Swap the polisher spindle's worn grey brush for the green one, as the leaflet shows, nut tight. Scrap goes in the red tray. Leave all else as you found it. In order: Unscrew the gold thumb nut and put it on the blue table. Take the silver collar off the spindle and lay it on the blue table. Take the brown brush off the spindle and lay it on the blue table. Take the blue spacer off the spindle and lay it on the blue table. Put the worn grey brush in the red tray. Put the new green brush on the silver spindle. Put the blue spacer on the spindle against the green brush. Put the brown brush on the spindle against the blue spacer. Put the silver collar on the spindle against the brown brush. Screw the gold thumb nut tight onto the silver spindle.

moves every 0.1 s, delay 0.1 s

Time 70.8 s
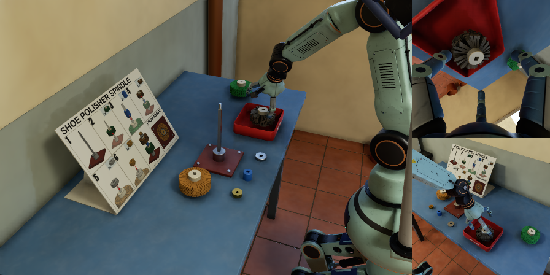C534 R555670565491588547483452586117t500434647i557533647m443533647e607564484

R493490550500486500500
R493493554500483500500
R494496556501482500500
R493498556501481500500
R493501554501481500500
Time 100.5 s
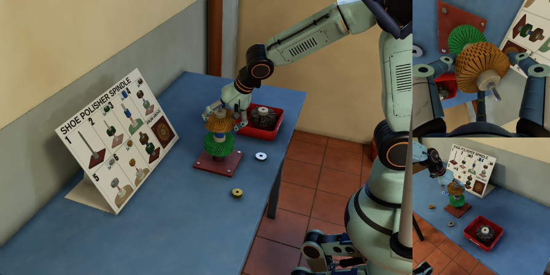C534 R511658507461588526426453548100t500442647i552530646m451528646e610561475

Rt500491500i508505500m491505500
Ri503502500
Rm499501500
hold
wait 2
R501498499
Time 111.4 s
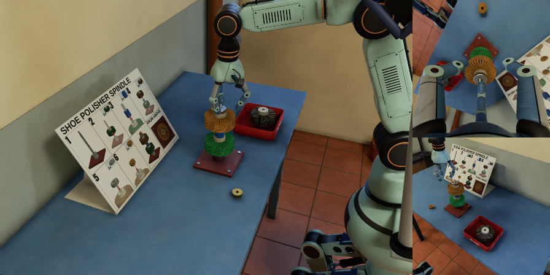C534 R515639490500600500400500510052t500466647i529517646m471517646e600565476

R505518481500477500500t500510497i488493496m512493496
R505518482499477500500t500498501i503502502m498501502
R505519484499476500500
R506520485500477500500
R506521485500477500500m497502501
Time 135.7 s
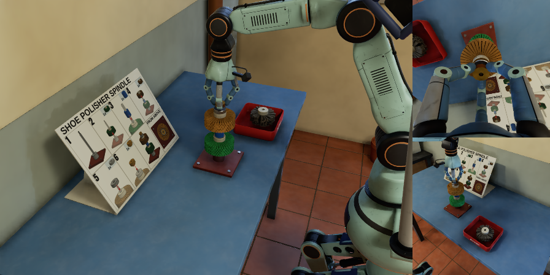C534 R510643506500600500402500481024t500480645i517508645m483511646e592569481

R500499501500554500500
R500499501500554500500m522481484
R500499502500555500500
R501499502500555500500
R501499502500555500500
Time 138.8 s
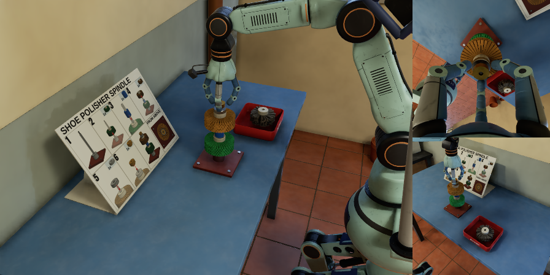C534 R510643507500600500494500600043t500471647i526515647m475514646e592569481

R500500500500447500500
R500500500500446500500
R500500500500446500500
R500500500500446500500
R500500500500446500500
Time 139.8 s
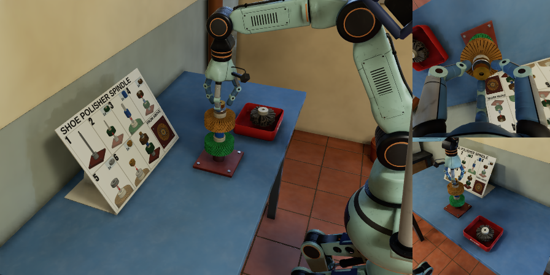C534 R510644507500600499414500449042t500471647i525515647m475514646e592569481

R500500500501447500500
R500500500501446500500
R500500499500446500500
R500500500500447500500
R500500500500446500500
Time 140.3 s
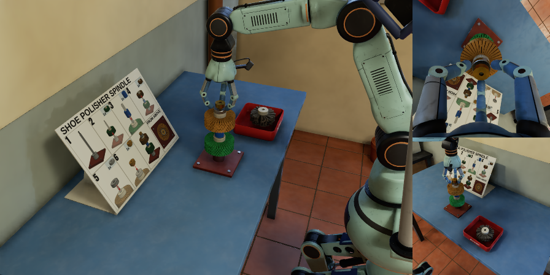C534 R510644506500600500496500400042t500471647i525515647m475514646e592569481

R500500500500445500500
R500500500500445500500
R500500500500450500500t500506500i495497500m504498500
R500500500500468500500
R500500500500488500500t500506500i495497500m504498500
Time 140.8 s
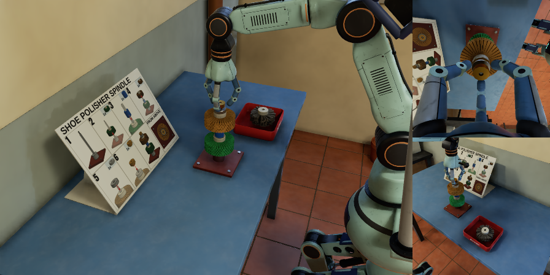C534 R510644506500600500580500440037t500474647i523513647m476514646e592569481

R500500500500497500500t500506500i495497500m504498500
R500500500500498500500t500503500i495497500m504498500
Rt500500499i495497500m504498500
R500500500500499500500i499500499m502499500
R500500500500499500500t500511496i489494495m509495496
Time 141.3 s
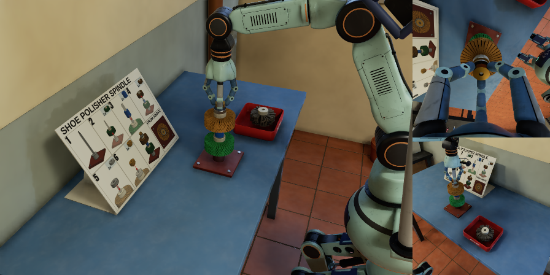C534 R510643507500600500584500445028t500477647i518510648m481511647e592569481

R500500500500502500500t500520492i480488488m519489489
R500500500500522500500t500524488i473484482m526485483
R500500500500543500500t500520490i476486485m523487486
R501499500500553500500t500520490m522486486
R501499500500554500500t500521489i473486482m524483484
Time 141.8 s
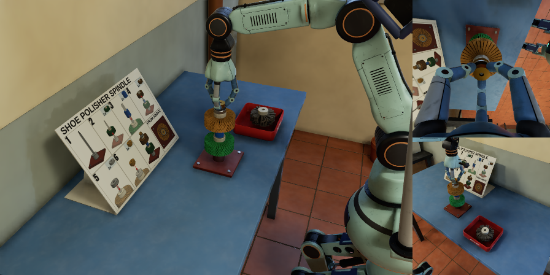C534 R510644507500600500555500416024t500480646i518509646m483512646e592569481

R500499500500555500500
R500499500500555500500
R499499500500554500500i472487482m523483484
R499499500500555500500
R499499500500555500500
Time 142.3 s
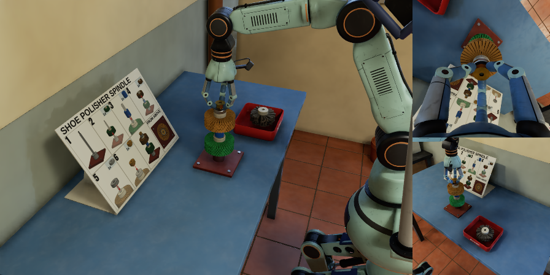C534 R510644507500600500456500410024t500481646i518508646m483512646e592569481

R500499500500554500500
R499499500500555500500
R499500500500555500500i472488482m523482484
R499500500500554500500
R499500501500554500500
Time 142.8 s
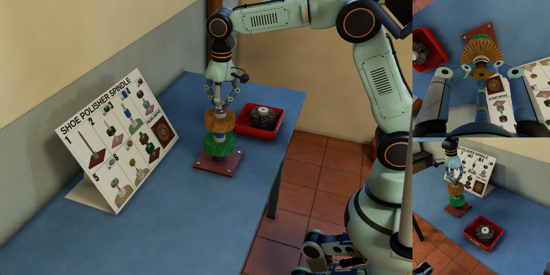C534 R510644506500600500402500481024t500480646i518508646m483511646e592569481

R499500501500555500500
R500500501500554501500i472489483
R500500501500554501500
R500499501500554500500
R500499501500555500500
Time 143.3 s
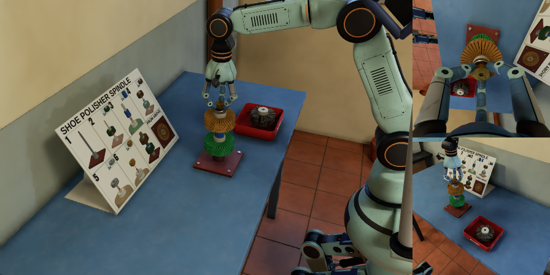C534 R510644506499600500441500581024t500480646i517509646m482511646e592569481

R501500501500555500500
R501500501500555500500
R501500501500555500500
R501500501500554500500
R501499501500554500500
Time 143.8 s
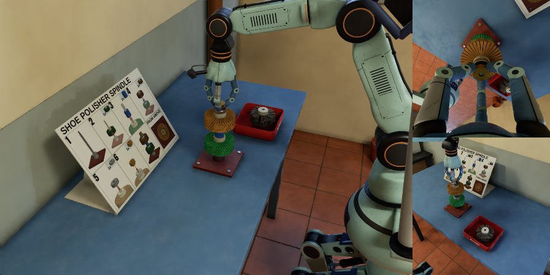C534 R510644506499600500539500592024t500480646i517509646m482511646e592569481

R501499500500553499500i472490483m523482484
R501500500500554499500
R501500500500555500500
R501499500500550500500
R501499499500531500500
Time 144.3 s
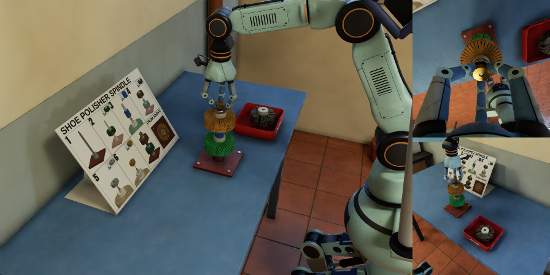C534 R510644507500600500599500515024t500480646i517509646m482510646e592569481

hold
hold
hold
Rt500511496i485494493m513490493
R500500499500495500500t500499500i499500500m501500500
R500500499500477500500t500498500i502501500m498501500
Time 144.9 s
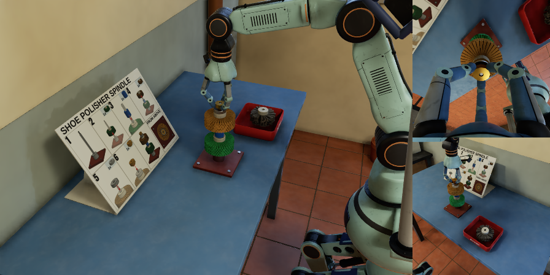C534 R510644507500600500600500497025t500480647i517510646m481511646e592569481

R500500499500458499500t500496500i503502500m497502500
R500500500500449499500t500493500i507504500m494504500
R500500500500448500500i507504500m494504500
R500500500500447501500i505502500m497502500
R500500500500447500500i502501500
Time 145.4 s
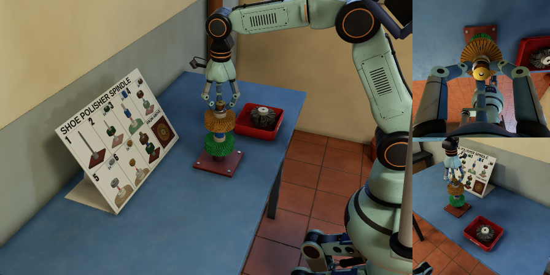C534 R510644506500600500570500571041t500472647i525514647m475515646e592569481

R500500501500448500500
R500500501500448500500
R500500500500448500500
R500500500500447500500
R500500500500448500500
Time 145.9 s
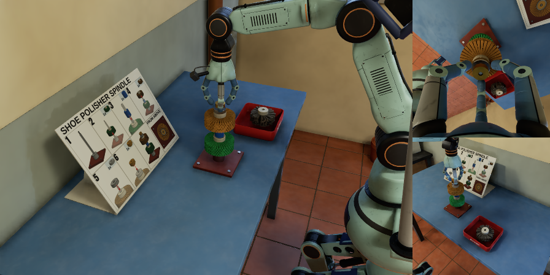C534 R510644507499600500479500598042t500471647i525515647m475515646e592569481

R500500500500448500500
R500500500500448500500
R500500500500448499500
R501500500500449499500
R500500500500447500500
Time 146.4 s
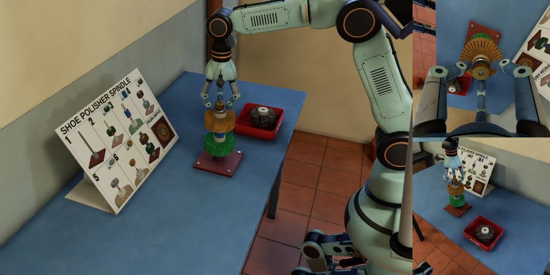C534 R510644507500600500407500536042t500471647i525515647m475515646e592569481

R500500500500448500500
R500500500500448500500
R500500500500447500500
R501500500500448500500
R501500500500448500500
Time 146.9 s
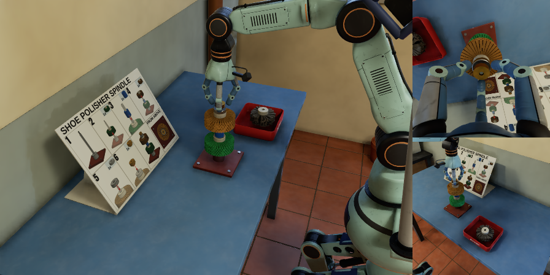C534 R510644507500600500419500442042t500471647i525515647m475515646e592569481

R500500500500448500500
R500500500500447500500
R500500500500447500500
R500500500500447500500
R500500500500451500500t500506500i495497500m504498500
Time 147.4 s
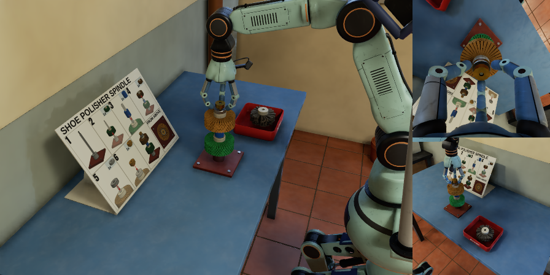C534 R510644507500600500504500400042t500471647i525515647m475515646e592569481

R500500500500469500500
R500500500500488500500t500506500i495497500m504498500
Rt500506500i495497500m504498500
R500500500500499500500t500506500i495497500m504498500
Rt500501500i495497500m504497500
